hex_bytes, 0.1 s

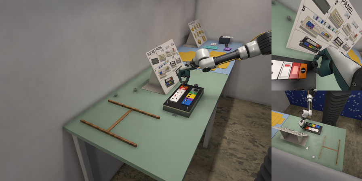R 299 530 1061, 0 100 0, -57 0 82, 6, tips 8 31 125, 24 61 125, 7 45 69, -10 42 62, -21 41 56. Base. Camera 599, -2 48 87, 100 4 0

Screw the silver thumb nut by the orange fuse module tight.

800800800800800800FFF819804802800800800800800800800800800800800800800800800
